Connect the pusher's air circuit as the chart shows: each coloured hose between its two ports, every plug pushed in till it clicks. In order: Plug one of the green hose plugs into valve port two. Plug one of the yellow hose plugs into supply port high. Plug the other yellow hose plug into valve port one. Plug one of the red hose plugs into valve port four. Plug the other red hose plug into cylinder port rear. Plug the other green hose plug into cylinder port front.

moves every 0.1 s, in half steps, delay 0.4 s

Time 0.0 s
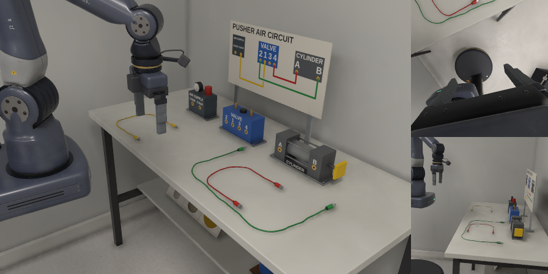C526 R466591466499600500552500415110e394488474

hold
B505500500
B516500500
B531500501
B545500502
B553499502
B556499501
B553500501
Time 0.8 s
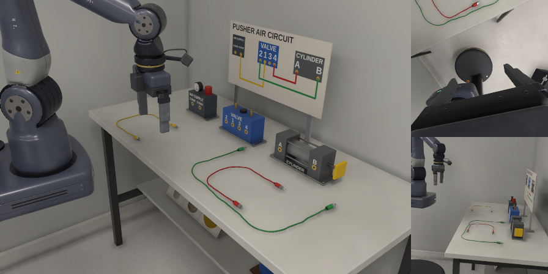C526 R469591468500600500552500415110e397488475

B546500501
B534500501
B519500501
hold
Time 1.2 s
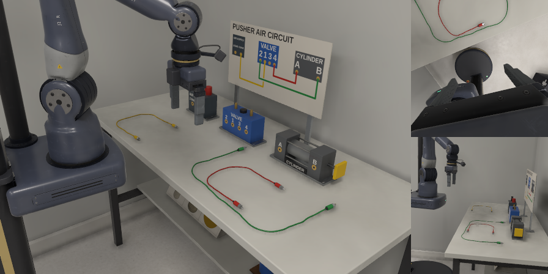C526 R489591481499600500552500415110e415488487

hold
hold
hold
R508512519500500500496
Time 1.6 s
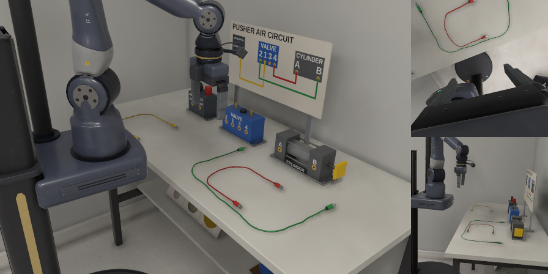C526 R500591488499600500553500415110e428488495

R513526538500500500487
R522542560
R526550574500500500490
R529556580
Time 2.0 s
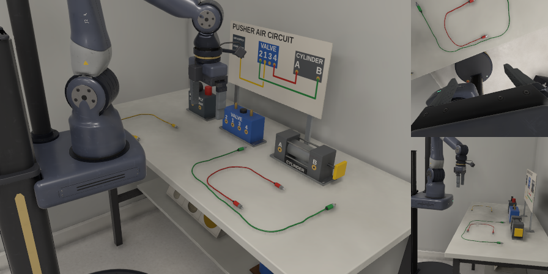C526 R500591488499600500553500415110e428488495

R530556582501500498492
R531556585
R532554583503502500492
R532556583
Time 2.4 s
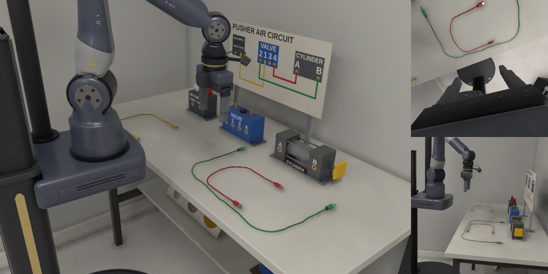C526 R505600501499600499553500415089e437489496

R532556583501500498492
R529556583501500498500
R529556583503500500492
R530554582
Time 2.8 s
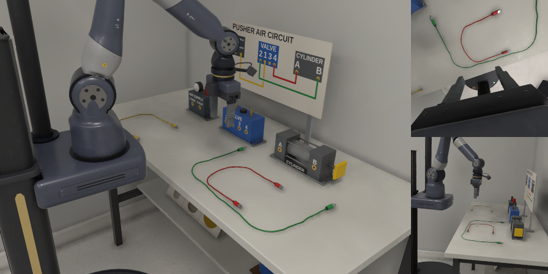C526 R511613519499600499552500415073e453492502

R530554582501500498491
R531556585
R529556583501500498492
R529554580
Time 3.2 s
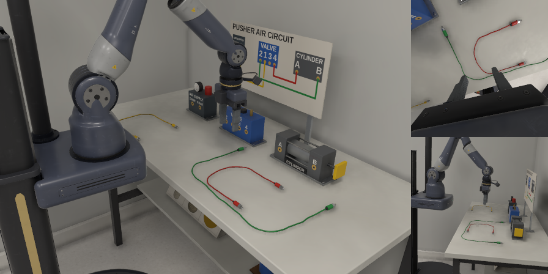C526 R518625537499600499552500415057e467500513

R529552580502500501493
R528550575
R525544565501502498500
R516530545
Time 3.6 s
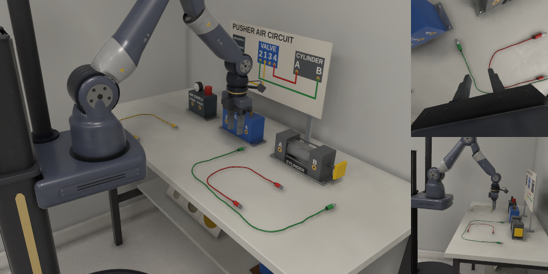C526 R525638555500600499552500415041e478511526

R509516525
R504506511
R503500502501500498497
hold
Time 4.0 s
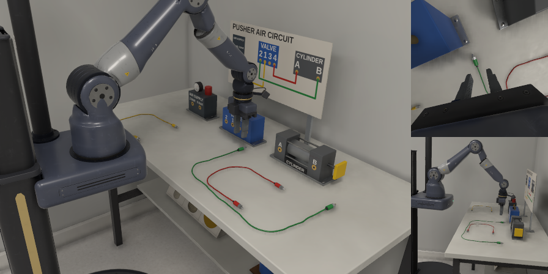C526 R531648570499600499551500414034e485524537

hold
hold
hold
hold
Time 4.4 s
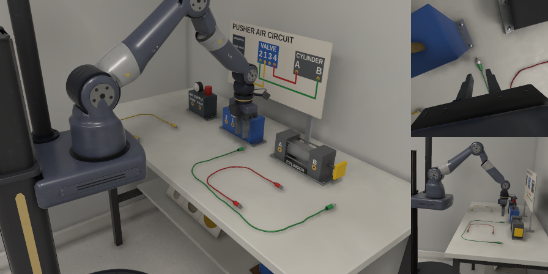C526 R532650573500600499551500414031e486527539

hold
R497498498
R497496498
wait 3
R500526497502496501500
R498554496502494501500
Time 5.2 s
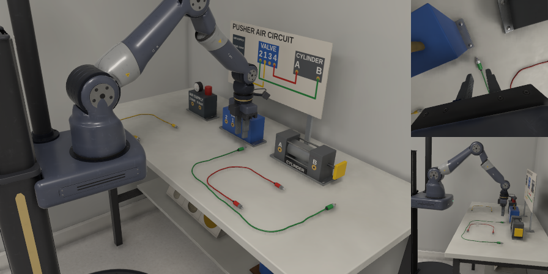C526 R531650572500600500551500414031e486527539

R498560496500494500500
R500550497
R500534497
R500520497
R498512499
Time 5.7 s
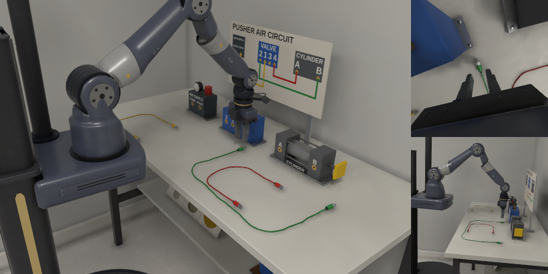C526 R531655572499600500553500415031e488531540

R500510500
R500508500
R500508497
R497506498500498500500
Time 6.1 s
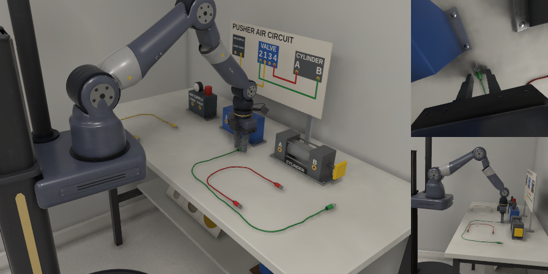C526 R531664572499600500555500416031e491536542

hold
hold
R498504496
R498500496
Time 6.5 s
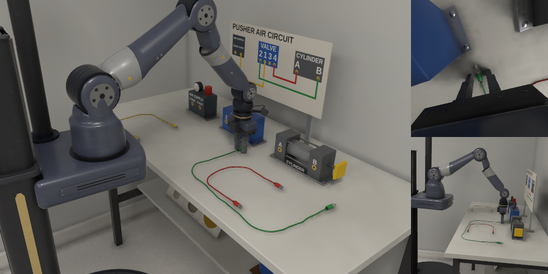C526 R531665572500600500555500416030e491537543

hold
hold
R497500498500500500469
hold
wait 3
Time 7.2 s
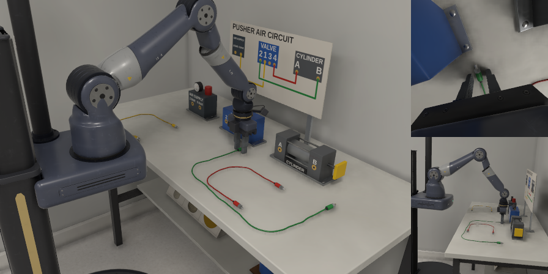C526 R531665572500600500555500417031e491537543

hold
hold
hold
R498468503
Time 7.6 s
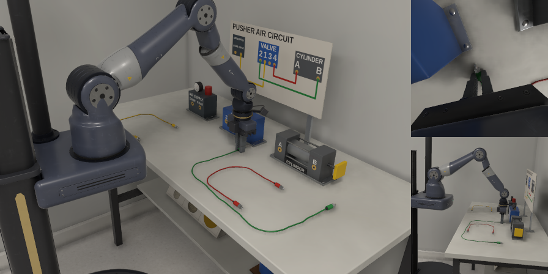C526 R531665572500600499555500417011e491537543

R494436508
R484414518
R468416528
R447438545500498500500
R429468559500496500500
R421490566499496502500
R424496568500496503500
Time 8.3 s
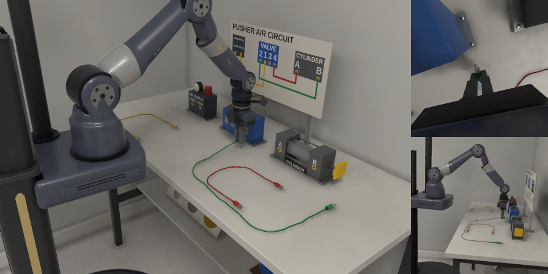C526 R530654574500600500555500417011e487529541

R437506565502496501500
R455514558
R482524549
R506530538502498501500
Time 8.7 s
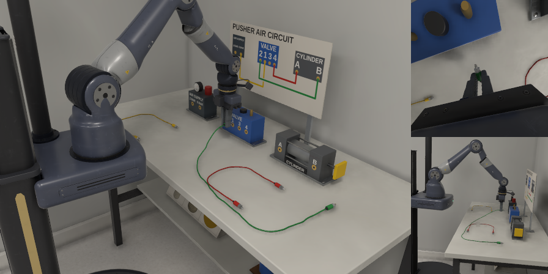C526 R516646586500600499557499418011e476523546

R518530529
R519526525
R512516514
R505506506
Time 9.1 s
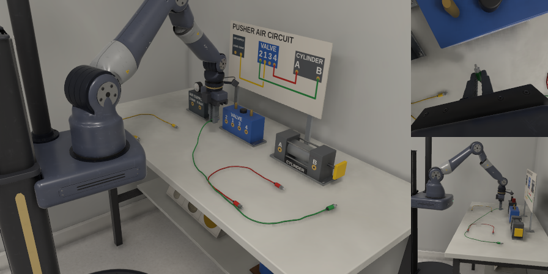C526 R507649600500600499559499419011e472527554

hold
R500498497
hold
hold
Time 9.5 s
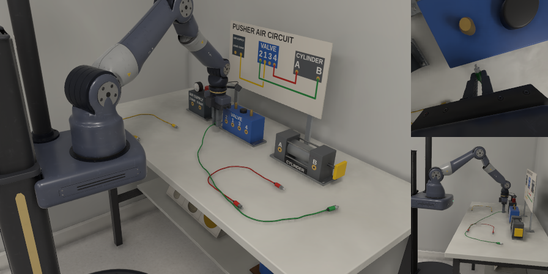C526 R510655605499600499559500419011e474535558

hold
hold
hold
hold
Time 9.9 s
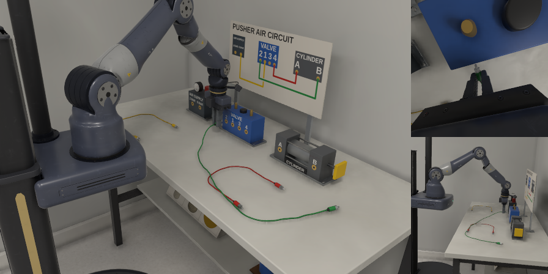C526 R510655605499600500559500419011e474535558

hold
hold
R508498503
R514500505
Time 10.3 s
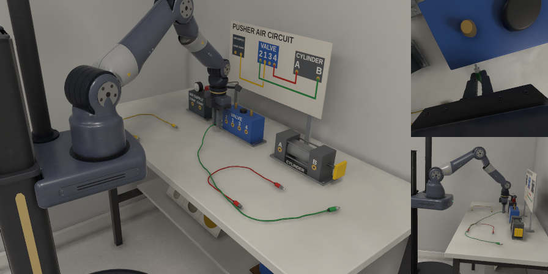C526 R510655605499600500559500419011e474535558

R514500505
R511498506
R508498506
R508498506
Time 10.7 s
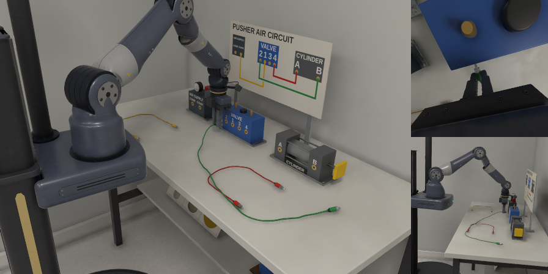C526 R511655606499600500559500419011e475536558

R509498505
R514498508
R517498511
R519500512
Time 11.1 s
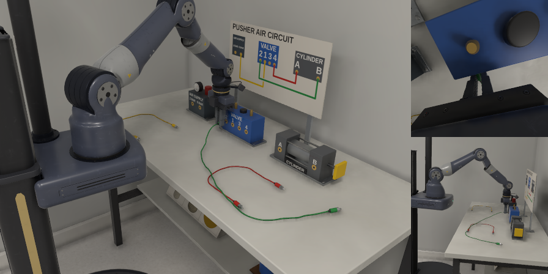C526 R514655608499600500559500419011e476538559

R519500512
hold
hold
hold
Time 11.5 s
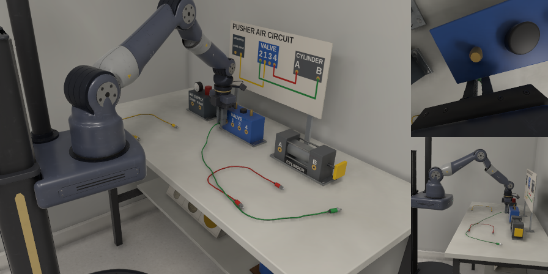C526 R515655608498600499559500419011e477540559

hold
R503498500
R496498495
R495498494
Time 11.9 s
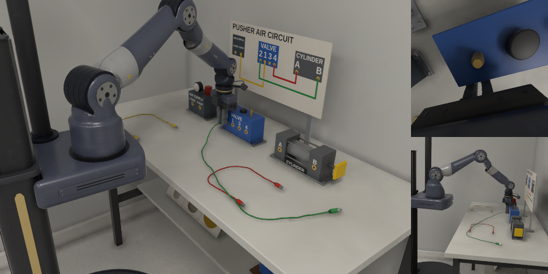C526 R516655609498600499559500419011e477541560

hold
hold
R496498495497500500513
hold
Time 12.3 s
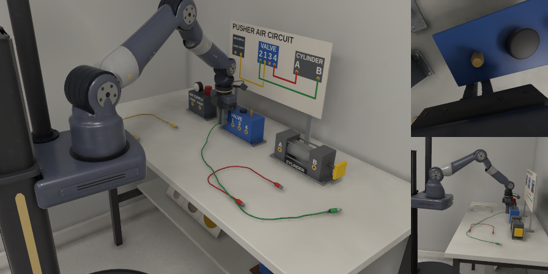C526 R516655609499600500559500419011e477539559

hold
hold
hold
hold
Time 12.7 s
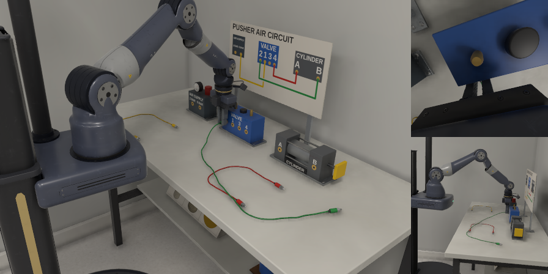C526 R516655609499600499559500420017e477539559

R487472487
R471450482500506500500
R448454492501528498500
R431478507500552500503
R421498520500568500500
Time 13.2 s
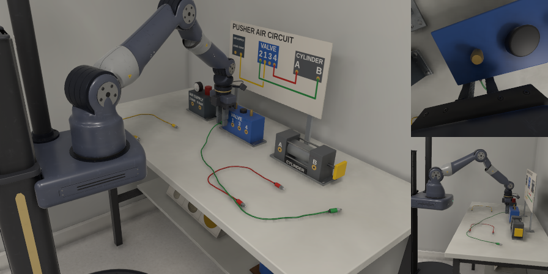C526 R515655609499600499559499420024e476539560

R418508527500576500500
R417512529502578501500
R417512529502580501503
R417512529500580500500
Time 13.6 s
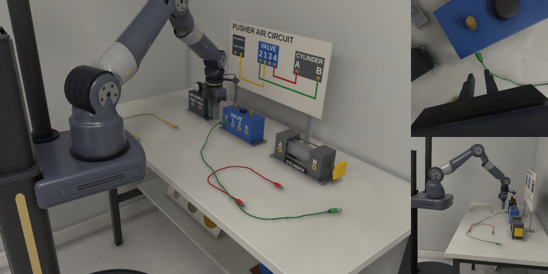C526 R505647608500600499542499409026e470530558

R420512529500578500500
R424510527502574501500
R430510524502566501500
R449506516500548500500
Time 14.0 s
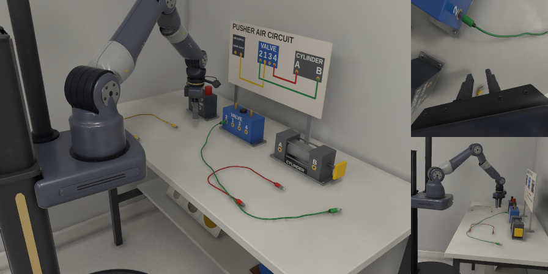C526 R487650615500600499485499401030e461529563

R467504510500532500500
R485500503502516501500
R494498501502506501500
hold
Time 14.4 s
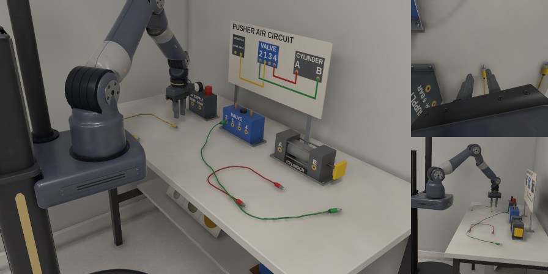C526 R471652621500600499436499423030e452531568

hold
hold
hold
hold
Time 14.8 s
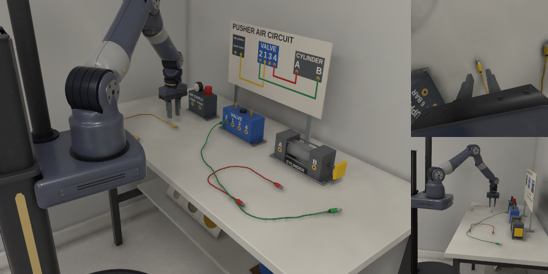C526 R467653623500600500425499434030e449531569

R500518497500502500500
R500538497500504500500
R500544497
R501538496500502500500
R501530496
R501522498500502500495
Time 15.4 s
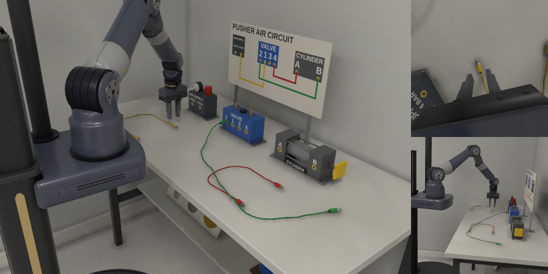C526 R467656623500600500424499435030e449532569

R500514500
R498506499
hold
R500500497
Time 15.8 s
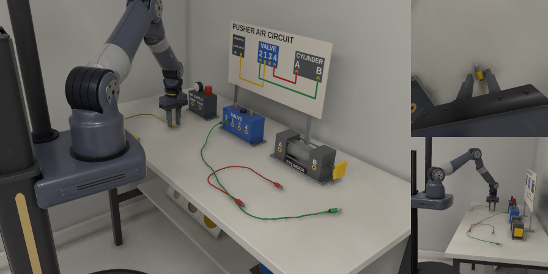C526 R467664623499600499423499436030e451538572

R500500497500500500474
hold
hold
hold
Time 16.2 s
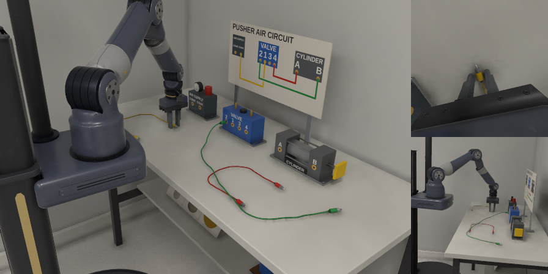C526 R467665623500600499423499436026e451539573

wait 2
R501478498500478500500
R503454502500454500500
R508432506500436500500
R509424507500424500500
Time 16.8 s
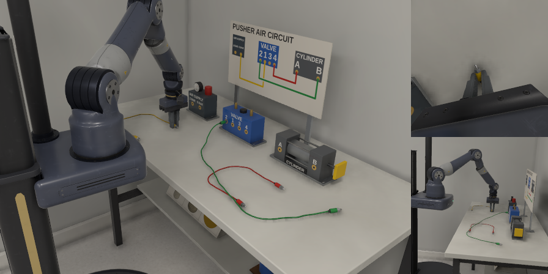C526 R467665623500600499423499436011e451539573

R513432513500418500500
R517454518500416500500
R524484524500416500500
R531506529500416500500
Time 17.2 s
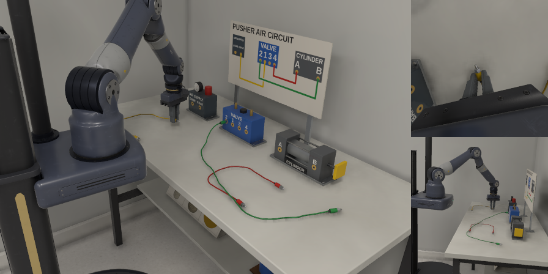C526 R468657624500600499445499417012e450534571

R532514530500420500500
R532516530500430500500
R531518532500450500500
R530520536500472500500
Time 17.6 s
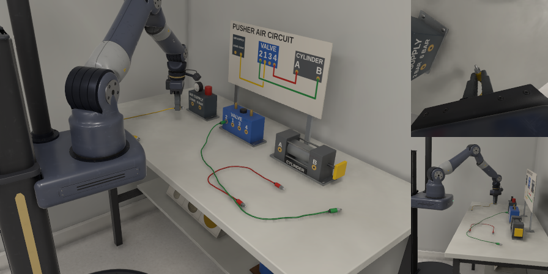C526 R472647628500600499504499400011e451531569

R527518536503484500500
R522516530503490500500
R515508517
R506502505500498500500
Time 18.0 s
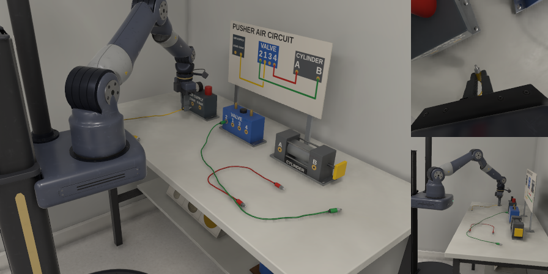C526 R479651635500600499552499414011e455541572

R502498501
hold
hold
hold
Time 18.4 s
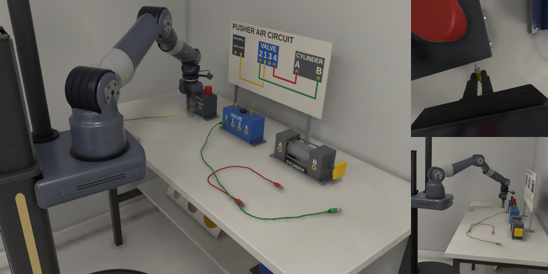C526 R484655642499600499559500419011e457550575

hold
R506498502
R514498505
R514498505
R511498506
